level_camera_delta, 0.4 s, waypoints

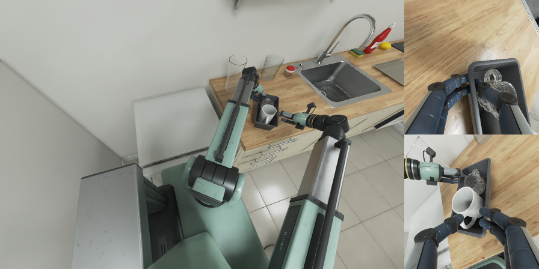R 422 599 479, -32 65 69, 86 51 -8, 27, tips 0 -23 145, 12 21 147, -12 21 147. L 362 668 683, 51 85 17, 80 -39 -46, 0, tips 0 9 145, 12 -8 146, -12 -5 146. Camera 726, 0 85 52, 100 0 0

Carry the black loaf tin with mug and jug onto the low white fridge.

R514540503500492500501t500500500i500500500m500500500 L500499500500490499500t500477487i500517492m500514493
